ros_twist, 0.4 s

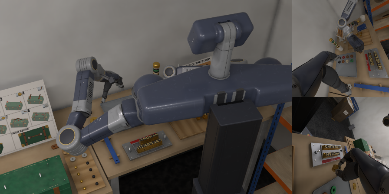R 416 112 908, 16 25 -96, -83 56 1, 3, tips 15 34 124, 16 60 125, 7 45 63, -10 42 56, -22 42 51. L 403 301 1106, 0 0 -100, -63 78 0, 96, tips 15 12 123, 21 -106 124, 4 -106 125, -13 -107 122, -28 -104 102. Base. Camera -804 438 2147, 73 -17 -66, -23 -97 0

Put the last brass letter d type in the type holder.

right_twist: {linear: {x: -0.140, y: 0.182, z: -0.014}, angular: {x: -0.01, y: -0.01, z: 1.49}}
right_gripper: {position: 0.000}
right_thumb: {thumb_x: 0.000, thumb_y: 0.000, thumb_z: 0.000}
right_index: {index_x: 0.000, index_y: 0.000, index_z: 0.000}
right_middle: {middle_x: 0.000, middle_y: 0.000, middle_z: 0.000}
right_ring: {ring_x: 0.000, ring_y: 0.000, ring_z: 0.000}
right_little: {little_x: 0.000, little_y: 0.000, little_z: 0.000}
left_twist: {linear: {x: 0.000, y: 0.001, z: 0.000}, angular: {x: 0.00, y: 0.00, z: 0.00}}
left_gripper: {position: 0.096}
left_thumb: {thumb_x: 0.000, thumb_y: 0.000, thumb_z: 0.000}
left_index: {index_x: 0.000, index_y: 0.000, index_z: 0.000}
left_middle: {middle_x: 0.000, middle_y: 0.000, middle_z: 0.000}
left_ring: {ring_x: 0.000, ring_y: 0.000, ring_z: 0.000}
left_little: {little_x: 0.000, little_y: 0.000, little_z: 0.000}
cmd_vel: {linear: {x: 0.000, y: 0.000}, angular: {z: 0.000}}
